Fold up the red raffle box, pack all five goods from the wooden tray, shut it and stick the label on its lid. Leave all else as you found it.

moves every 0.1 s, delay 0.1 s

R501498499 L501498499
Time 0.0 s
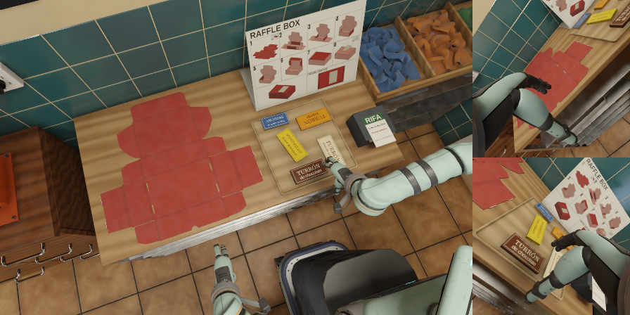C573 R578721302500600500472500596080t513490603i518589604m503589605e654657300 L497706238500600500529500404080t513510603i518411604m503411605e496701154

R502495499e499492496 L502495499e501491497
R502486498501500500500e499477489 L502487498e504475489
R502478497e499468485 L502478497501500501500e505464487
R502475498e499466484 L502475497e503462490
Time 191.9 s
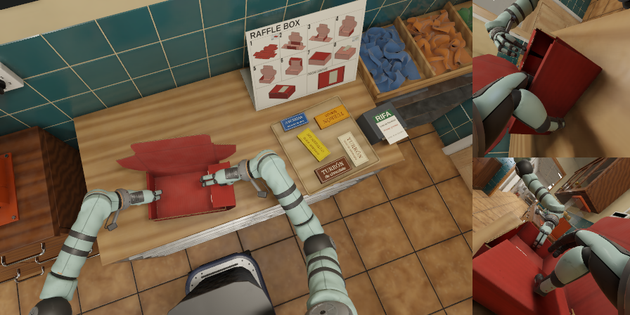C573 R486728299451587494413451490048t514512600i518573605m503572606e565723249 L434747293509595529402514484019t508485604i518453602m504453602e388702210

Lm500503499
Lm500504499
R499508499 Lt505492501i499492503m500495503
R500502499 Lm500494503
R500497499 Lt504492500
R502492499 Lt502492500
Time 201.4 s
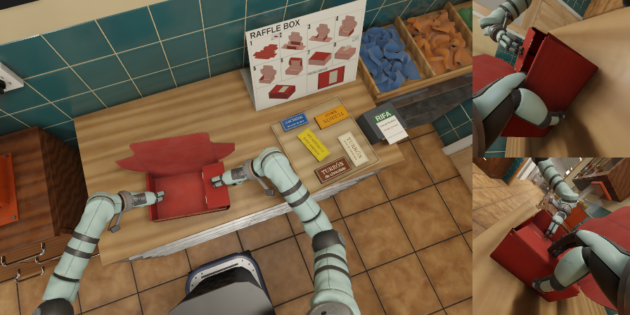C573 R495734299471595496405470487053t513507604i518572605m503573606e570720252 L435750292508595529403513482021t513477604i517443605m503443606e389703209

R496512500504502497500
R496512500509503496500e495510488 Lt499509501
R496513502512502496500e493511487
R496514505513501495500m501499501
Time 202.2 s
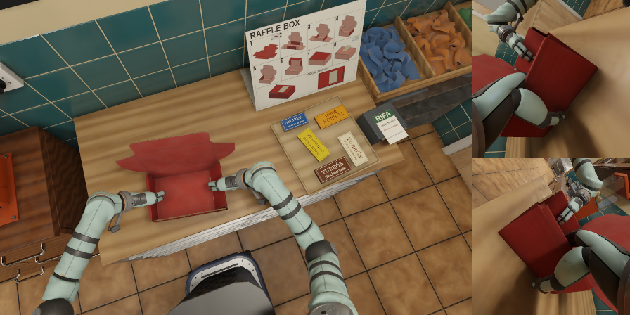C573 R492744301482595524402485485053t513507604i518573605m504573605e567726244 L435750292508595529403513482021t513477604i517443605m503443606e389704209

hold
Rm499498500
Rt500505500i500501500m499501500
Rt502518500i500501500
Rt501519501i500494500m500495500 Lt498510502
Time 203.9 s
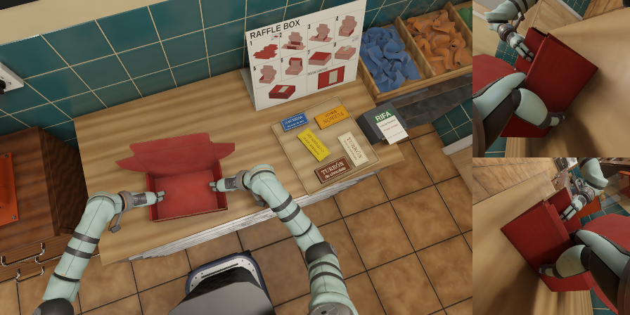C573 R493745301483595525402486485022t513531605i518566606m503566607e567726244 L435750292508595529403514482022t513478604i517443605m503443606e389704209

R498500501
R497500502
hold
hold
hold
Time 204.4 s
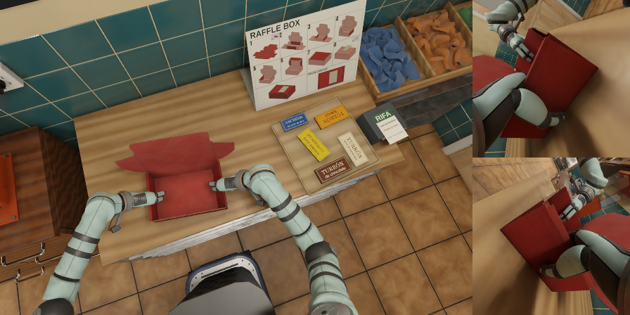C573 R492745302483595525402486485023t513530605i518566606m503566607e566726244 L435750292508595529403514482022t513478604i517443605m503443606e389704209

R497503501500499500500t499502499i500496499m500496499
R497507502t500501500i500499500m500499500
R499511502t500499500i500501500m500501500
R500514502i500503500m500503500
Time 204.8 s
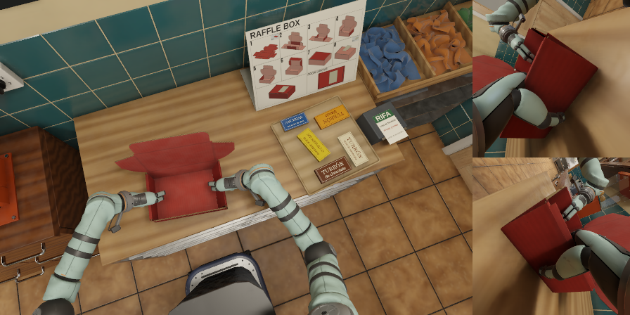C573 R492747302482595525402486484027t512527606i518567606m503567607e566726243 L435750292508595529403514482022t512478604i517443605m503443606e389704209

R501513502t501500499i500502500m500502500
R502514502t501499499i500502500m500502500 Lt499511502
R503517502t501493499i500504500m500503499 Lt500510502
R503519503t501488499i500503500m500502499
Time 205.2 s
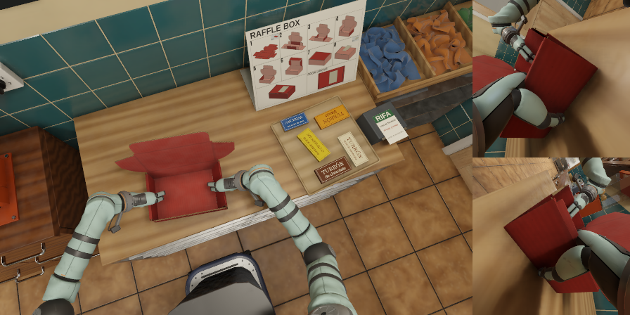C573 R492748302482595524402485485032t512525605i518570606m503570607e565726243 L435750292508595529403514482023t511479605i517443605m503443606e389704209

Rt501490499m501500499
Rt500495500i500499500m501498499 Lt502510501
Rt499500500i500497500m501497499
Rt500501500i500496500 Lt503510501
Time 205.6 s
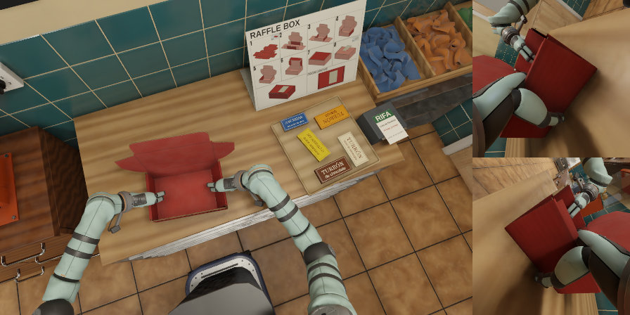C573 R492748301483596523402486485043t513516605i518572606m504571605e565726244 L435750292508595529403513482022t511478605i517443605m503443606e389703209

Rt500501500m500497499
R504517504502499501500i500497499m500497499
Ri499497499 Lt504510501
Rm500497500
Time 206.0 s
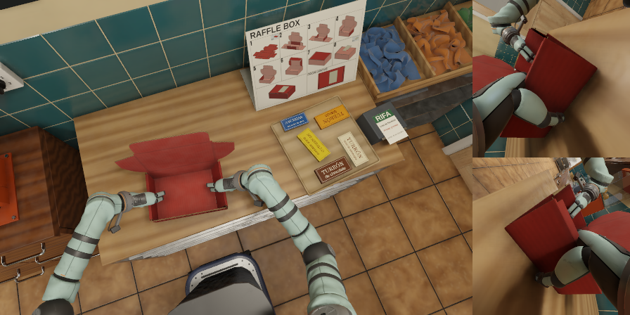C573 R491749301484596523402487485040t513517605i518569605m504569604e565726244 L435750292508595529403513482022t511478605i517443605m503443606e389703209

Ri499497500
Ri500497500 Lt505510501
hold
hold
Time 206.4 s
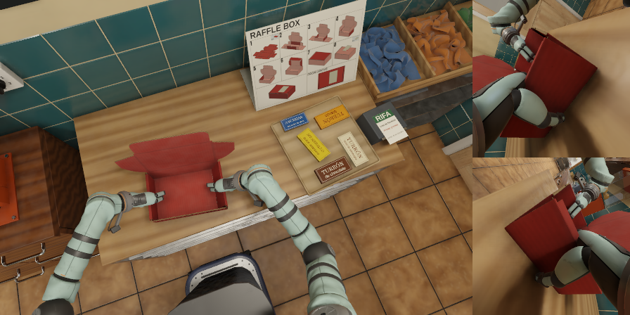C573 R491749301484596523402487485039t513517605i518568605m503568605e565726244 L435750292508595529403513482022t511478605i517443605m503443606e389703209

Rm499499500
Lt505509501
hold
Lt506509501
hold
Ri500497500 Lt506508501
hold
Rm501500501
Lt507507501
hold
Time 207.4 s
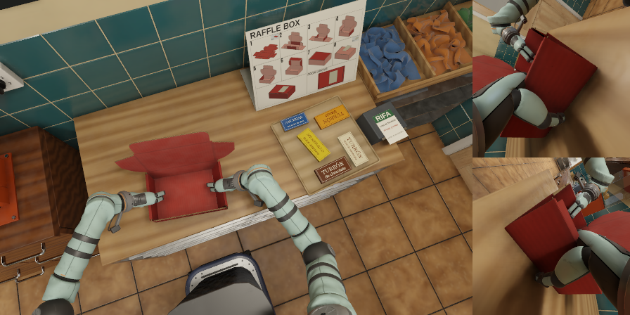C573 R491749301484596523402487485038t513517605i518568605m503568605e565726244 L435750292508595529403513482023t512479604i517443605m503443606e389704209

Ri500498500
Rm500500499
Lt507506501
hold
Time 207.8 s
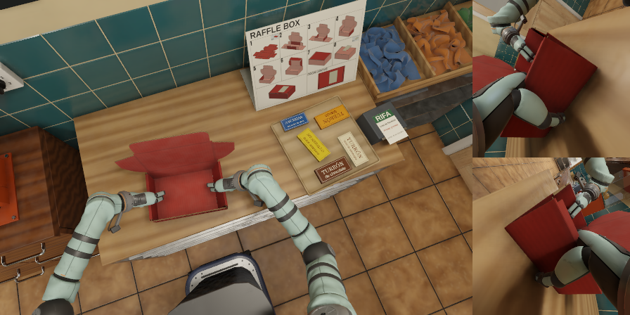C573 R491749301484596523402487485039t513517605i518568605m504569605e565726244 L435750292508595529402513482023t512479604i517443605m503443606e389703209

hold
Lt507505501
hold
hold
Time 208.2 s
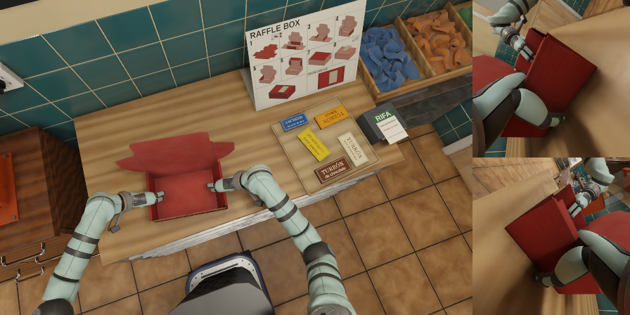C573 R491749301484596523402487485039t513517605i518568605m504569605e565726244 L435750292507595529402513482023t512479604i517443605m503443606e389703209

Lt507504501
hold
hold
R504511503
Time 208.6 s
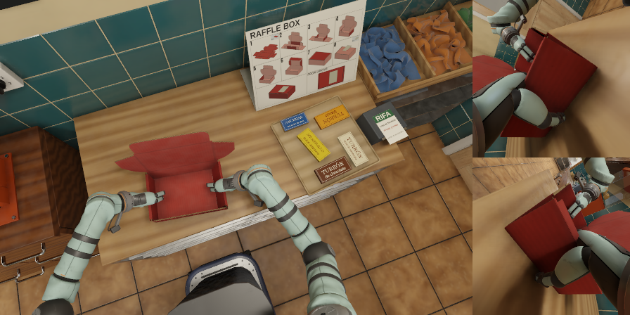C573 R491749301484596523402487485039t513517605i518568605m504569605e565726244 L435750292507595529402513482023t512479604i517443605m503443606e389703209

R503503503e499504494
R502496503e499502496
R501491503i499498500 Lt507503500
R500491502m500498500 Lt506503500
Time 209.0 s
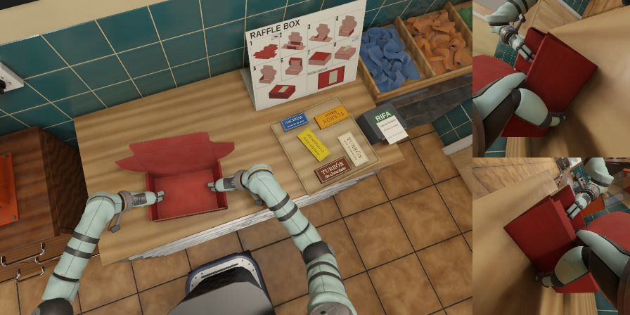C573 R492747302483596524402487485039t513517605i518568605m504569605e565726244 L435750292507595529402513482023t514479604i517443605m503443606e389703209

Rm500497500
Rm500496500
Ri500498500m500496500 Lt505502501
hold
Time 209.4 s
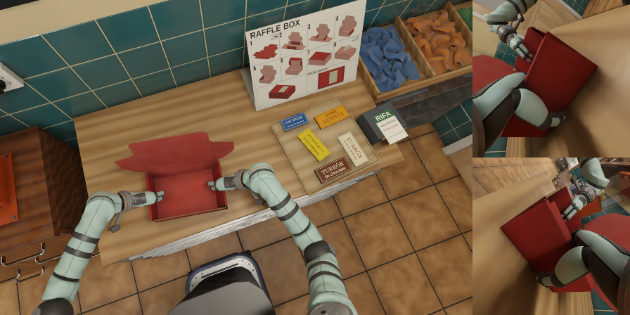C573 R492745302482595525402486484037t513517605i517567605m504566605e566726244 L435750292507595529402513482023t514479604i517443605m503443606e389703209

Rm499497500 Lt505501501
R500500500i501500500m499497500
R501500500i501501500 Lt504501501
Rm500497500
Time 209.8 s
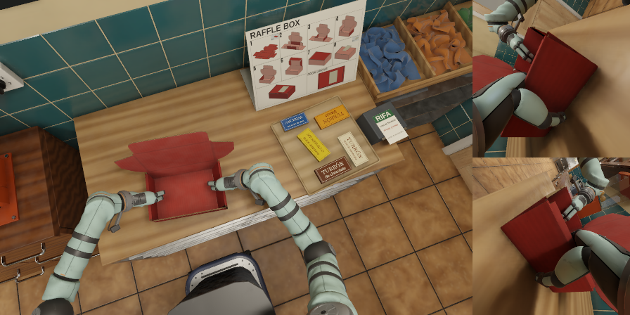C573 R492746302482595525402486484036t513517605i518566605m503565605e566726244 L434750292507595529402513482023t514479604i517443605m503443606e389703209

Lt504501501
Ri500498500
Ri500497500 Lt504501501
Rt501507500i500492500m500501500
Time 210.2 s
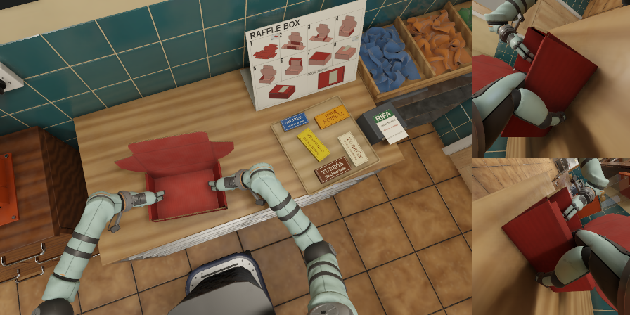C573 R492746302482595525402486484036t513517605i518567605m503564606e566726244 L434750292507595529402513482022t514478604i517443605m503443606e389703209

Rt501516500i501491501m500497499 Lt503501501
Ri501486499m500489500
Ri501484497m500489500 Lt503501501
Rt500506499i499482494
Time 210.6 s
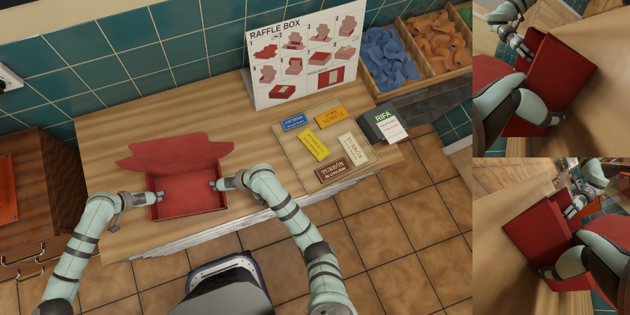C573 R492746302482595525402486484014t514529605i519555606m503557606e566726244 L434750292507595529402513482022t513478605i517443605m503443606e389703209

Rt500508498i498482493m500495499
Rt501513496i497483493m500495499
Rt501517494i498483492m500494499
Rt501519493i498483492m501493499 Lt502501501
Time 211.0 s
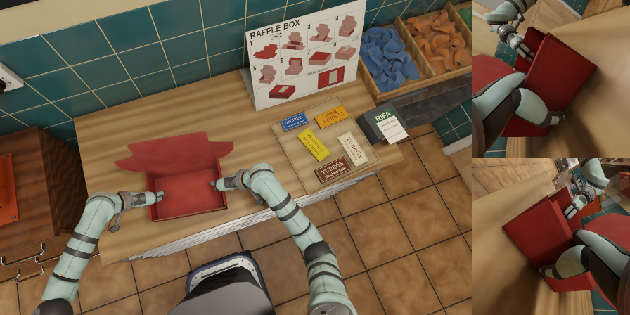C573 R492746302482595525402486484008t513530605i518550604m503552605e566726244 L434750292507595529402513482021t513477605i517443605m503443606e389703209

Rt501521492 Lt502502500
Rt501523491
hold
hold
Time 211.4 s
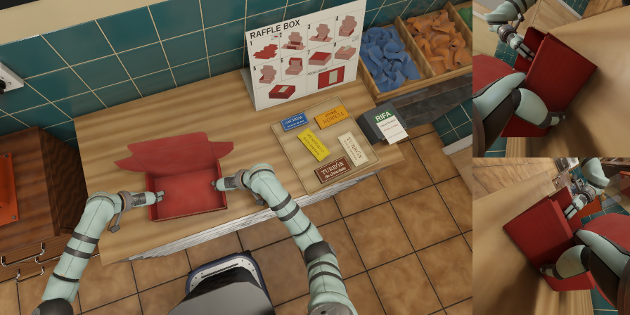C573 R492746302483595525402486485005t513532605i519549604m504550606e566726244 L434750292507595529402513482022t513478604i517443605m503443606e389703209

Li501500500
R499500500 Lt502501501
R499503500
R500506500
R500508500
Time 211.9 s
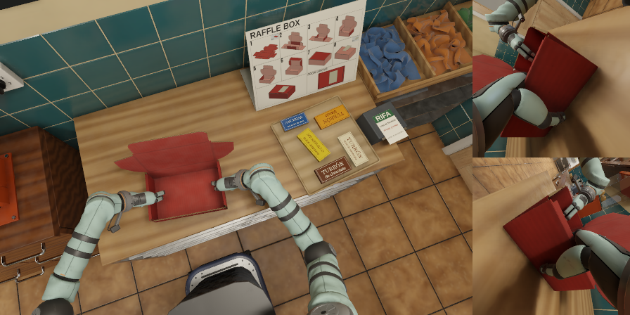C573 R492746302483595525402486485005t513532605i519549604m504550606e566726244 L434750292507595529402513482022t513478604i518444605m503443606e389703209

R501510501
R501513501 Lt502501501
R501515501t499501499
R501517501
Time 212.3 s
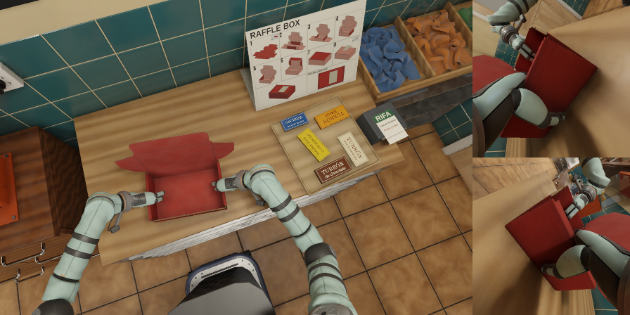C573 R492747302482595525402485485004t511533605i519549604m504550606e566726243 L434750292507595529402513482022t512478605i518444605m503443606e389703209

R502518502
R504516503t502507499m500497499 Lt503502500
Rt504513497m500496499
Rt505518495m500494498
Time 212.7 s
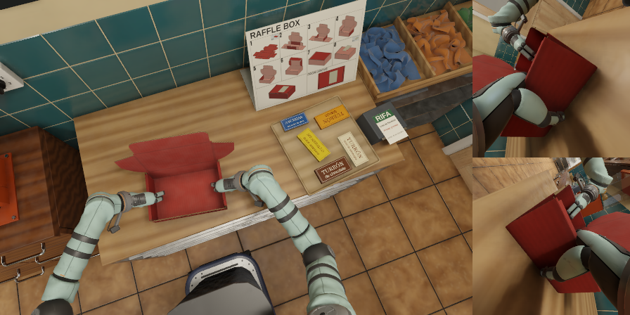C573 R491749301483595524402486485005t509528605i518545602m504547605e565727243 L434750292507595529403513482021t512477605i518444605m503443606e389703209

hold
Rt500490500 Lt503502501i499499500
Rt500486498
Rt501488498
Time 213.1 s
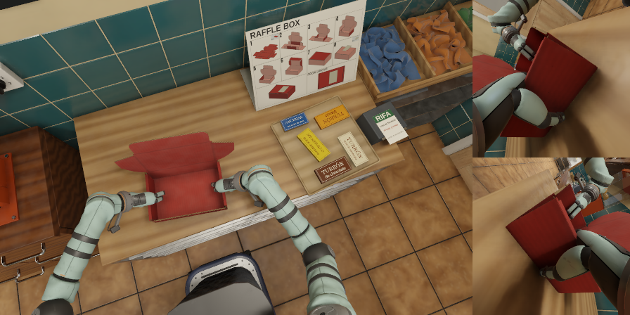C573 R491749301483596524402486485009t510523605i518544602m504545605e565726243 L434750292507595529403513482021t512478604i518443605m503443606e389703209

Rt500487498 Lt503503501
Rt500496500
Rt499500501 Lt504503500
Rt499503501
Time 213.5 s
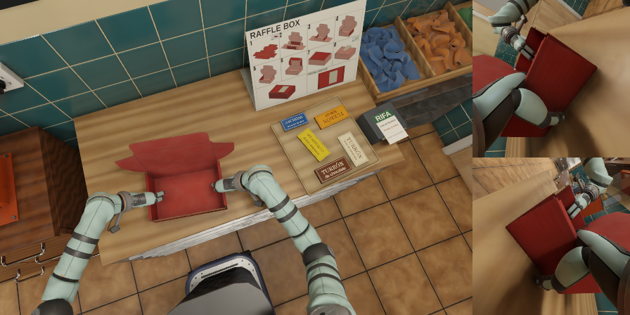C573 R491749301482596524402486485018t510514604i518544602m504545605e565727243 L434750292507595529403513482022t512477604i517443605m503443606e389703209

hold
hold
Lt504503501
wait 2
R506514503
R506516503
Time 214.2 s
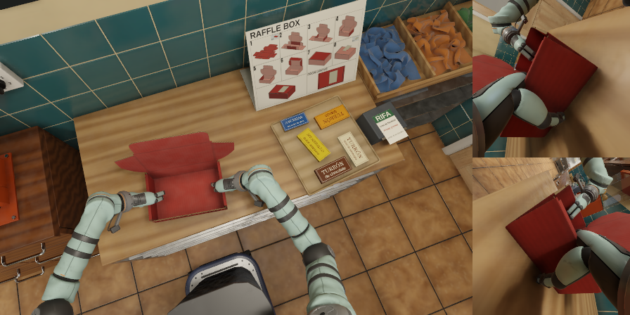C573 R491749301482596524402486485015t509516605i518544602m504545605e565727243 L434750292507595529403513482022t512478604i517443605m503443606e389703209

R507517503
R507517503 Lt504502501
hold
Rt501501501
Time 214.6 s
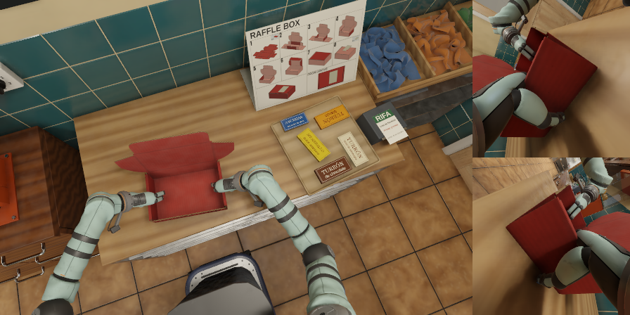C573 R491749301482596524402486485015t509516604i518543601m504545605e565727243 L434750292507595529403513482022t512478604i517443605m503443606e389703209

Rt502502501 Lt505503501
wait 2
Rt503500501
Rt503498501 L499509501t505506501i501498500m500497500
L498506500501500499500t505511501i501494500m500493500
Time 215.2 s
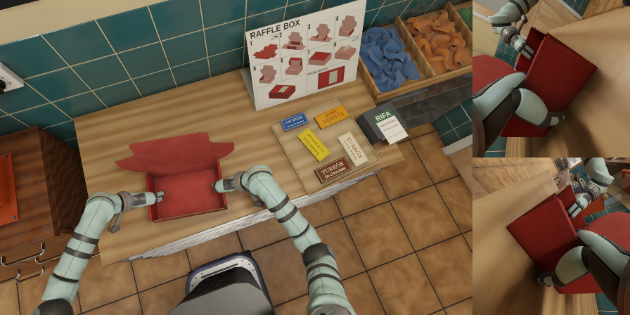C573 R491749301483596524402486485014t509517605i518543602m504545605e565727243 L434750292507595529402513482022t512478604i517443605m503443606e389703209

R506517504 L497503499501499499500t505512500
Rt503499499 L497499499t504512500i500496500
Rt503498498i499489494 L497496500t503510500
Rt504495498 L498489500t499502500
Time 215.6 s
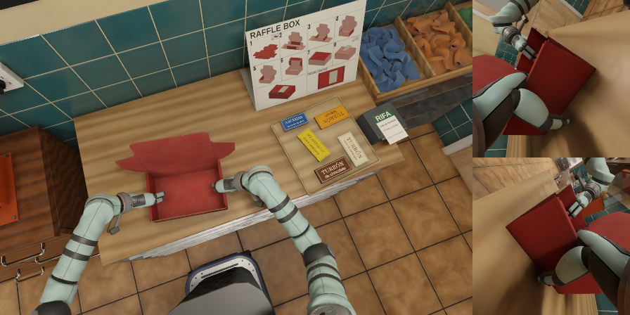C573 R491749301483596524402487485013t509517604i518543601m504544604e566727243 L434748291507595530403513481040t517489605i518437605m503437606e388703208

Rt504495499 L500482498500500499500t497497500
Ri498492495 L502476495t496495500
Rt505499502 L502475494
L502484497t498497500
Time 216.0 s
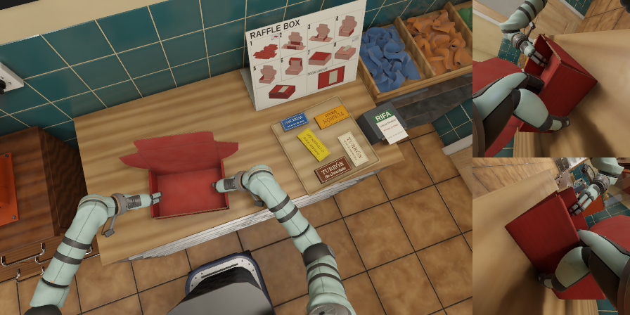C573 R492750302483596524402487485008t509518602i518537599m504541603e566727243 L433740289507595530403513480037t514487605i518437605m503436606e385700206

hold
Rt504497503
Rt505500503 L501501502
Rt506503503
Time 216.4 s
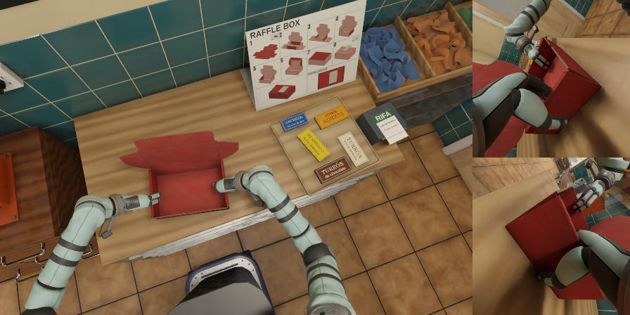C573 R492749301484595525402487485007t509520604i518538599m504541603e566727243 L434737288508595530403514481035t512485605i518437605m503436606e383698206

Rt507503502
Rt508501501 L501501503
Rt508494501 L501502505
R502516503 L501502506
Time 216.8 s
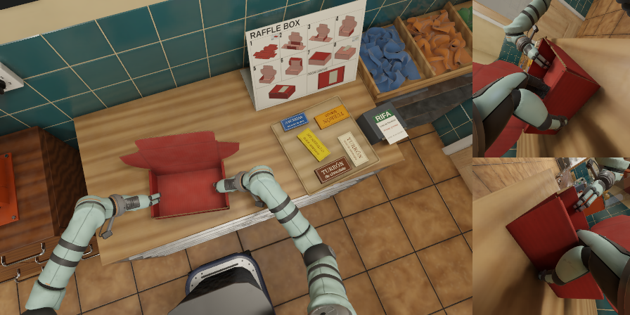C573 R492749301484595525402488485006t509522605i518539600m504541603e566727243 L434738288508595530403514481035t512485605i518437605m503436606e383698206

hold
hold
R503515503t506495501
R503511503t503498500i499497498 Lt500501500i500499500
R503507503t500500501i500501500 L501501503
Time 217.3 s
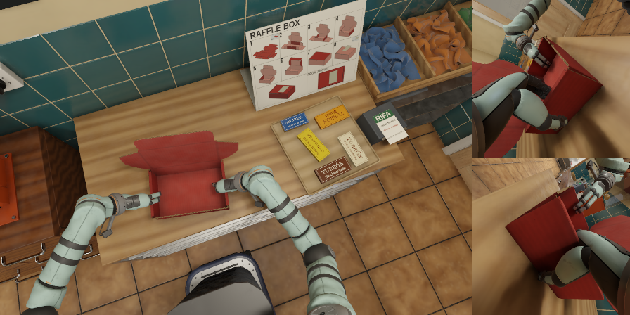C573 R492749301484595525402488485007t509520605i518539599m504541603e566727243 L434738289508595530403514481035t512485605i518437605m503436606e383699206

R503502503t500499500m500501500 L505505503500502500500
R503497502t500498500i501501500m500502500 L509508503500504500500
R502494501t500496500i501501500m500503500e498501499 L507505502500503500500
R502490498t500496499i501503500m500504500
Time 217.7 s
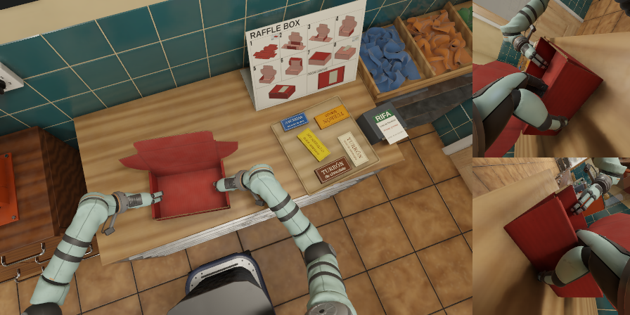C573 R493749302484596525402487485009t510519605i518540600m504542603e567726243 L435741290509595529402514484036t512485605i518436605m503436606e385700208

R504480488500502501500t501493500i501515504m500514502
R507473480500504500500t502494500i500519505m500519502
R505482485500503500500t502498500i500517504
R502494495t502501500i499510502m500510501
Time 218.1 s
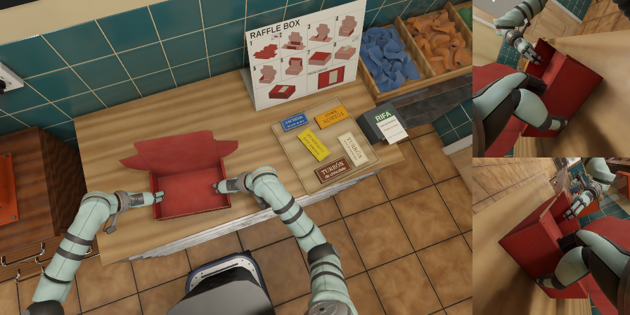C573 R494741298484595525402486488027t510513604i519552603m504554604e570726242 L436741290509595529402514485036t512485605i518436605m503436606e385700208

Ri499505501
L500500500
Ri499502500
hold
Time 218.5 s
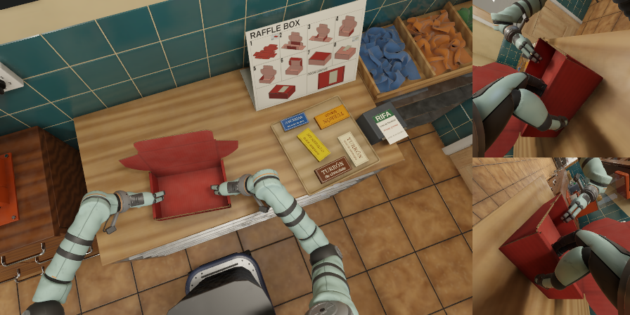C573 R495740297484595525402486488036t512514604i518563605m504564605e571726241 L436741290509595529402514485036t512485605i518436605m503436606e385700208

R501499498 L501498497
R501498498 L500498496
R501498498 L500498496
hold
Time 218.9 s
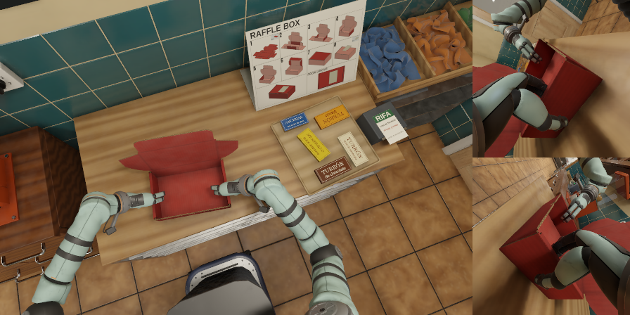C573 R495740297483595525402486488037t512514604i517564605m504564605e571726241 L436741290509595529402514485036t512485605i518436605m503436606e385700207

hold
Rt500503500i500498500m500497500 Lt500497500i500502500m500503500
Rt500505500i500495500m500495500 Lt500494500i500505500m500506500
Rm500495500
Rt500505500i500495500m500495500 Lt500494500i500505500m500506500
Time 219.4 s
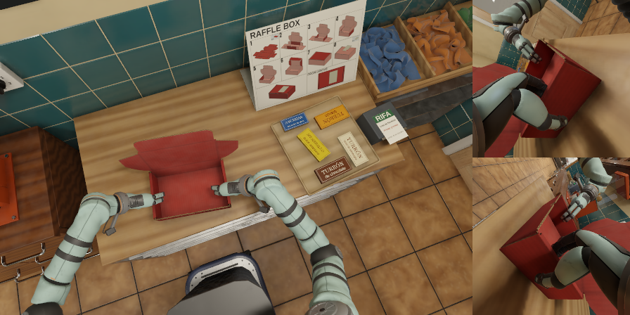C573 R495740297484595525402486488033t512516604i517562605m504561605e571726241 L436741289509595529402514485032t512483605i518438605m503439606e385700207

Rt500504500i500495500m500495500 Lt500494500i500505500m500506500
Rt500504500i500495500m500495500 Lt500495500i500505500m500506500
Rt500504500i500495500m500495500 Lt500495500i500505500m500506500
Rt500504500i500495500m500495500 Lt500495500i500505500m500506500
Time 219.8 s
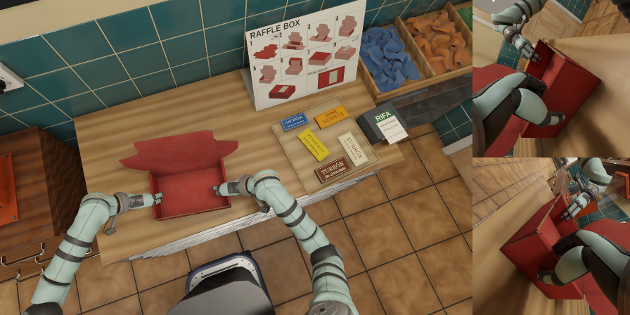C573 R495740297484595525402486488021t512522604i517555605m504555605e571726241 L436741289509595529402514485017t513476605i518445605m503447606e385700207

Rt500504500i500495500m500494500 Lt500494500i500505500m500500499
Rt500504500i500495500m500494500 Lt500494500i500505500
Rt500505500i500495500m500494500 Lt500494500i500505500
Rt500505500i500495500m500494500 Lt500499499m500499500
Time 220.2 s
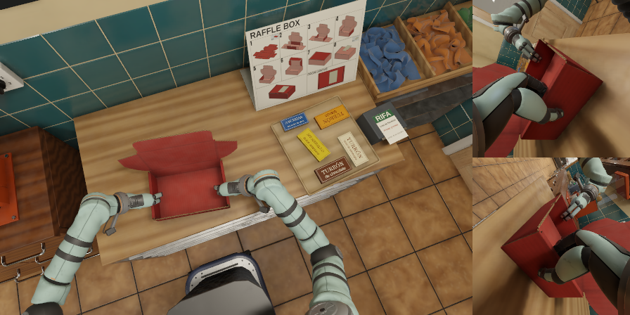C573 R495740297483595525402486488011t513525605i517550605m504549606e571726241 L436741289509595529402514485009t513471605i518450606m503449605e385700207

Rt501500500i500495500m500499499 Lt501487495i499508497m500505499
Ri500494500 Lt503474488i499517492m501509497
Rt501514496i500493497m500494497 Lt505465479i498523487m501512494
Rt503528488i499485492m500489495 Lt505467480m501510495
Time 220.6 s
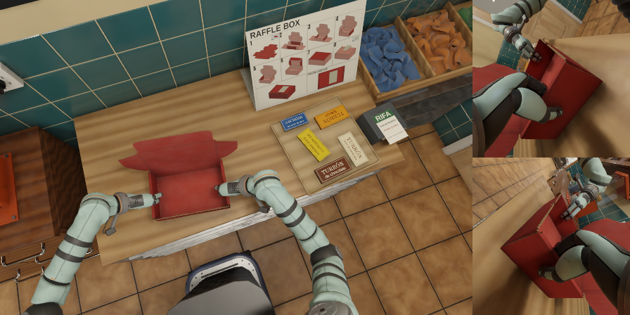C573 R495740297483595525402486488008t513526605i518545606m504547606e571726241 L436741289509595529402514484004t513468604i520452605m504450604e385700207

Rt505538479i498479486m500485493 Lt504467480i496523487m500511495
Rt505536480
Ri499479488
R500499500500499500500 L501498497500499500500
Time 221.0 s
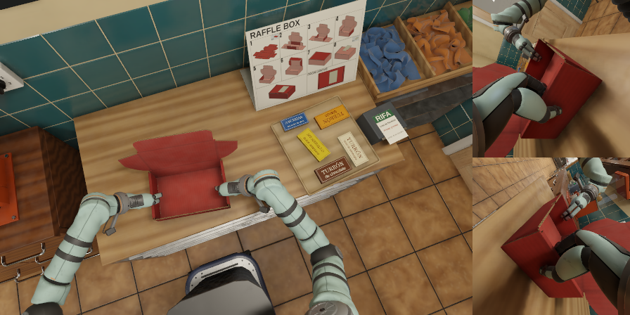C573 R495740297484595525402486488003t513529604i518544605m507546606e571726241 L436741289509595529402514484003t512467604i518452605m504451604e385700207

R500499501500497500500 L501498495500497500500
R499498502500495500500 L502499492500495500500
R499498503500494500500 L502499491500494500500
R499499503500494500500 L502499490500494500500
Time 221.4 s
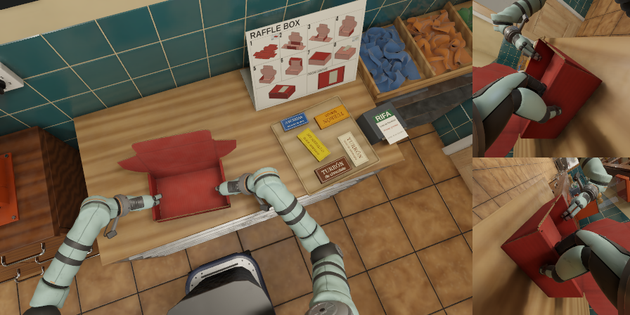C573 R495740298483595524402486484003t513529604i518544605m508546606e571725243 L436741287507595530403514480003t512467604i518452605m503451604e383700205

R499499503500494500500 L502498490500494500500
R499499501500495500500m497485492 L502498492500496500500
R499498500500497500500 L502499495500497500500
R499498500
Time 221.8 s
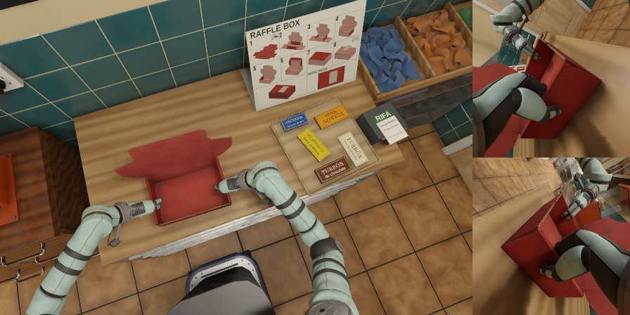C573 R494740299481595523404486476003t513529604i517544605m507546606e570724246 L436741284505595530405513472003t512467604i518452605m503451605e381701200

Rt507535480m501486492
R500499499 L501498499
hold
R500498499500500501500t506529486i499483491m502489494 Lt505473486i499519491m501509496
